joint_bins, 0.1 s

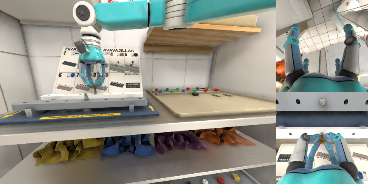R joints 106 39 -87 75 110 -86 38, 532 -113 83, -1 1 -100, 95 31 -1, 16, tips 0 -14 123, 15 0 123, 0 15 123, -15 0 123. L joints 80 100 -51 135 -62 95 -32, 296 340 127, -1 0 -100, 0 -100 0, 126, tips 0 73 123, 73 0 123, 0 -73 123, -73 0 123. Torso joints 359. Base. Head -34 12. Camera 155 -53 123, 81 -55 -20, -56 -83 0

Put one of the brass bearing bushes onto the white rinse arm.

126 127 127 128 127 130 128 3 128 128 128 128 128 128 128 128 128 128 128 128 128 128 128 128 128 128 128 255 128 128 128 128 128 128 128 128 128 128 128 128 128 128 128 128 128 128
